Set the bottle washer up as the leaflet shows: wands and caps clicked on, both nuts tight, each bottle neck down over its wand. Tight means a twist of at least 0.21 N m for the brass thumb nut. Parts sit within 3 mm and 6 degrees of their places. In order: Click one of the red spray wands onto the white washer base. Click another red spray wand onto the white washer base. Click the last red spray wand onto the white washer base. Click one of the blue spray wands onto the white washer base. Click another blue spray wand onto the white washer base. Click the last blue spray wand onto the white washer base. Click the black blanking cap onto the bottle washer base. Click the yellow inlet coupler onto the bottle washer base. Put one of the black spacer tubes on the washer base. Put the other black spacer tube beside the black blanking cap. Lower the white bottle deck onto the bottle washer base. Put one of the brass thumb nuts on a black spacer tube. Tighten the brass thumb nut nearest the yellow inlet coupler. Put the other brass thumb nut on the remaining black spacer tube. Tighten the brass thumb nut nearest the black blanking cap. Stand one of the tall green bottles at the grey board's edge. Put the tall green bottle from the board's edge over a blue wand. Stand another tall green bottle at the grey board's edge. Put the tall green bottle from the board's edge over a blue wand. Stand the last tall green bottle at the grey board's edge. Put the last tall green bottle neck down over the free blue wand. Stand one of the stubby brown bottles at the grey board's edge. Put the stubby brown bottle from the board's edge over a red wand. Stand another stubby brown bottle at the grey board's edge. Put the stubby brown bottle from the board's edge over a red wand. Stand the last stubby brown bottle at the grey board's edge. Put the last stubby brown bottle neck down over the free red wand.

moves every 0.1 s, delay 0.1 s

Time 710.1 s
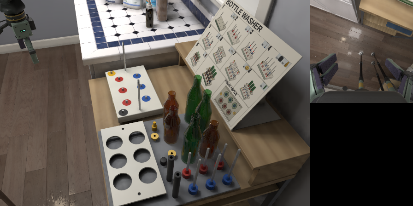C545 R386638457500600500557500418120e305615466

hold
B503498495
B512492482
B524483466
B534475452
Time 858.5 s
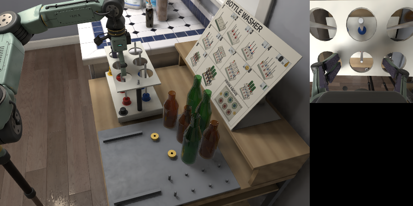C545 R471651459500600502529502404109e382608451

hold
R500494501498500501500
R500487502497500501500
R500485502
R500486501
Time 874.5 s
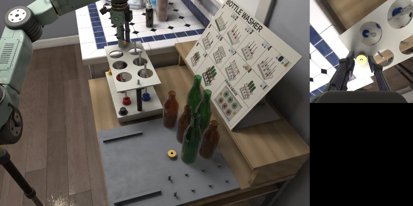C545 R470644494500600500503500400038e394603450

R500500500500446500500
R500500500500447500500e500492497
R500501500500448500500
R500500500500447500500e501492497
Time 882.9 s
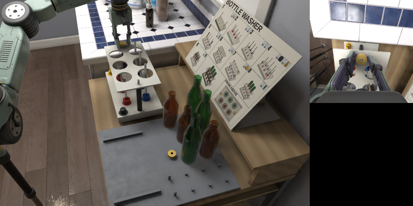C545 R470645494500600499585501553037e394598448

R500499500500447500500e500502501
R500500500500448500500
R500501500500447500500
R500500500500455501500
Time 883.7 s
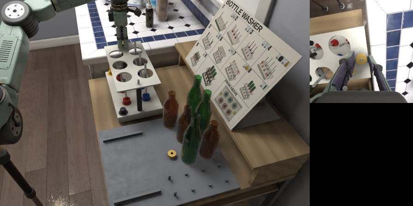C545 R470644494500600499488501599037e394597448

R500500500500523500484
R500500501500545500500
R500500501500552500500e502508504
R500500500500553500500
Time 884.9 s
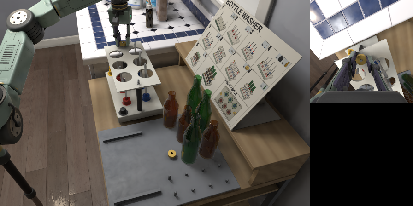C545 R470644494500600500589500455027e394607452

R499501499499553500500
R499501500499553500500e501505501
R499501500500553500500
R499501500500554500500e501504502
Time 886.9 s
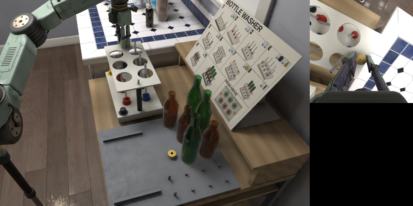C545 R470645494499600499433500574027e395610453

hold
hold
R501501501500500500515
R501501501500500500510
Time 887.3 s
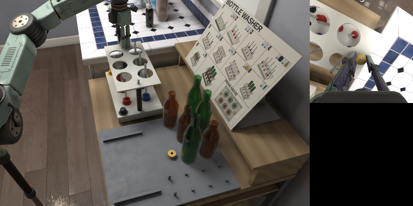C545 R470645494500600499434500575027e395610453

hold
hold
R500499499500496500500
R500499499500477500500e498494498
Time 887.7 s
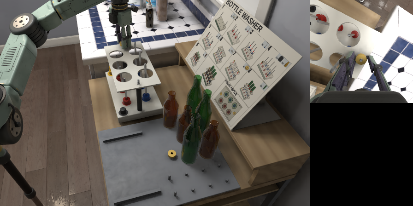C545 R470645494500600500433500574037e395610453

R500500499500457500500
R500500500500448500500e498495498
R500501500500447500500
R500500500500448500500e500495499
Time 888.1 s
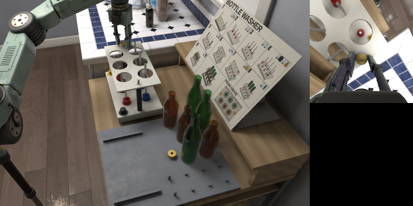C545 R470645494500600499402500520037e394608452

R500499500500447500500
R500499500500447500500e500493498
R500500500500447500500
R500500500500447500500e499494498
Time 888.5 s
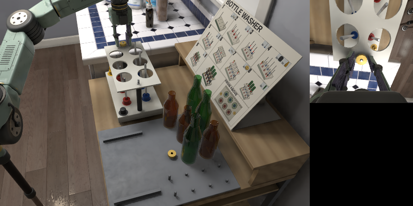C545 R470645494500600500418500443037e394605451

R499500500500447500500
R499499500500447501500e499491496
R500500500500447500500
R500500500500448500500e500492497
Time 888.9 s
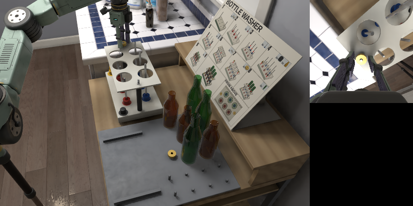C545 R470645494500600500486500401037e393602450

R500501500500447500500
R500500500500448500500e500492497
R500500500500448500500
R500499500500446500500
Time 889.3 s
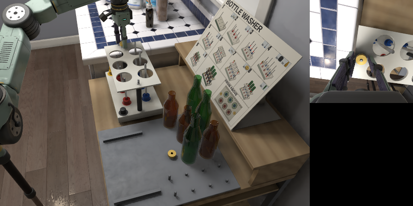C545 R470645494500600500569500428037e393599449

R501500500500447500500
R501500500500447500500
R500500500500447500500
R500500500500447500500e500505502
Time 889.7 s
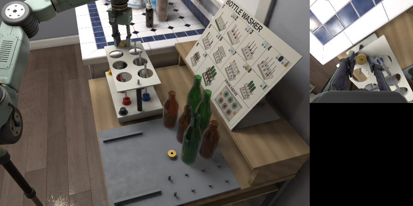C545 R470645494500600500600500491037e394597448

R500500500500448500500
R500500500500448500500
R500499500500447500500e500500500
R500500500500446500500
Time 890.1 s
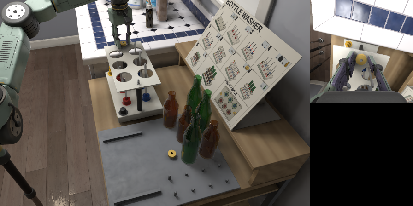C545 R470645494500600500575501566037e394598448

R500501500500448500500
R500500500500446501500e500501500
R500500500500451500500
R500501500500470500500
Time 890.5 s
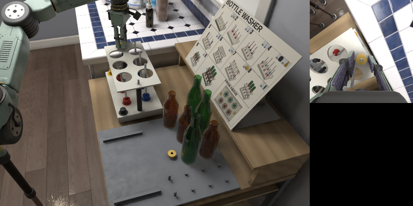C545 R470645494500600499497501600037e394598448

hold
R500499500500499500500
hold
R500500500500504500484
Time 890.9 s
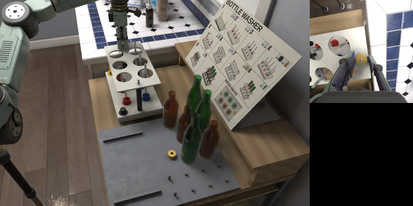C545 R470645494500600499488501599037e394598448

R500500500500522500500
R500501500500542500500
R500501500500552500500e499508503
R500501499500554500500
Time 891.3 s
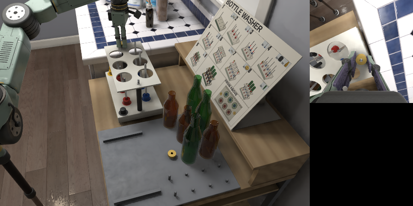C545 R470645494500600500530500595028e394601449

R500500499500553500500e500507503
R500500499499552500493
R500500499499553500504e500506502
R499500499500554500500
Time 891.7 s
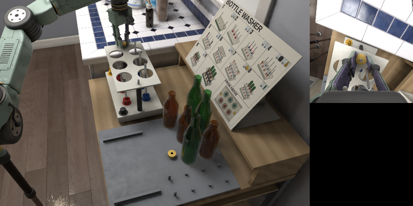C545 R470645494500600500594500535027e394604451

R499500499500554500500
R500500499499552500500e501505501
R500500499499553500500
R500500499500553500500
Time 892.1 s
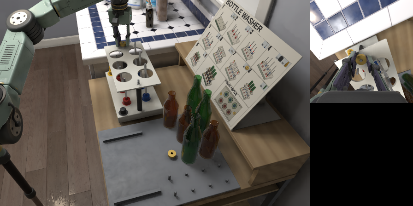C545 R470645494500600500593500464027e394607452

R500500499500552500500e501505502
R499500499500553500500
R499500499500553500500e500504501
R499500500500553500500
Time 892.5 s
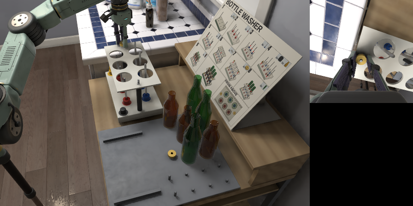C545 R470645494500600500539500408027e394609452

R499500500500553500500e500504501
R500500500500553500500
R500500500500552500500e499497499
R500501501500553500500e499492498
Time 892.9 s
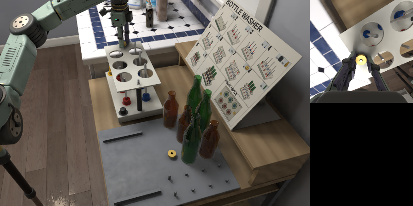C545 R470645494500600500460500408027e394610453

R500501501500554500500
R500501500500554500500e501503501
R501501500500553500500
R501501500500552500500e501503501
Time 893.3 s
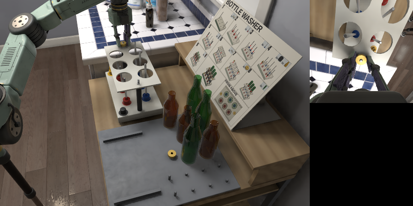C545 R470645494500600500406500466027e394611453

R501501500500552500500e500496499
R501501501500554500500e499493498
R501500501500553500500
R501500501500550500500e500502500
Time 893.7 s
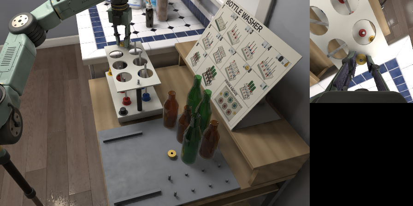C545 R470645494500600500411500545027e394609452

R501500500500530500500
R501500500500510500500
hold
hold
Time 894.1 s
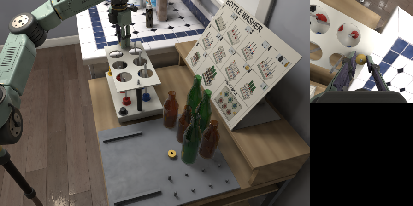C545 R470645494500600500433500574027e394610452

R501500500500500500514
R501500500500500500510
hold
hold
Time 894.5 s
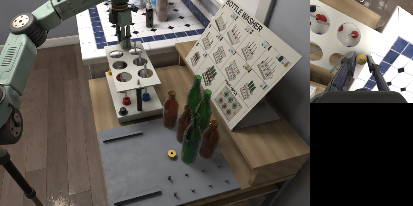C545 R470645494500600500433500575037e395610452

R500500500500496500500
R500500500500478500500
R500500500500459500500e498495498
R500500500500451500500
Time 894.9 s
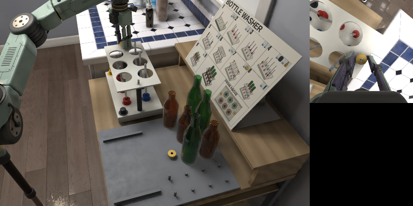C545 R470645494500600500418500558037e395609452

R499500500500448500500
R500501500500448500500e498495498
R500500500500449500500
R501499500500449500500e500494498
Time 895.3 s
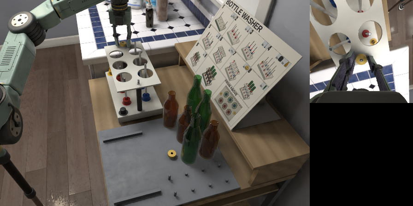C545 R470645494500600500401500483037e394607452

R501500500500449500500
R500500500500449500500e499493498
R500500500500449500500
R499499500500449500500e498493497
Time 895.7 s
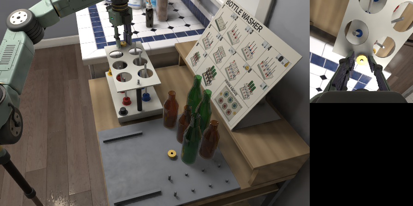C545 R470645494500600500442500418037e394604451

R500500500500449500500
R500500500500450500500e499493497
R500500500500449500500
R500500500500448500500e501492497
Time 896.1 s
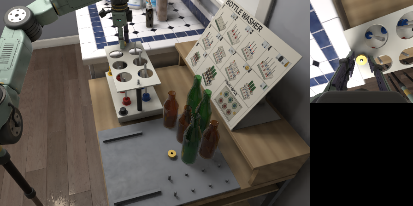C545 R470645494500600500516500401037e394601450

R500500500500449500500
R500499500500448500500e501490496
R500500501500450500500
R500500500500449500500e501500501
